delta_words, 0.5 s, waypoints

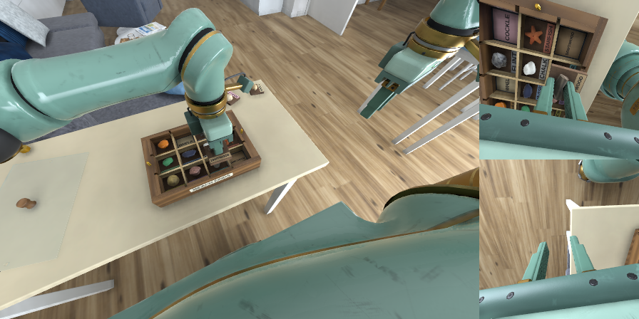R 302 252 281, 0 100 0, -82 0 -57, 35. L -58 323 227, -2 100 -1, 42 0 -91, 18. Base. Camera 1230, 0 86 50, 100 0 0

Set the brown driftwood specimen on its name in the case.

R right 0 tipaway 0 L right 49 down 12 away 26 tipaway 1 ccw 2 tipright 1 close 17 B500500500
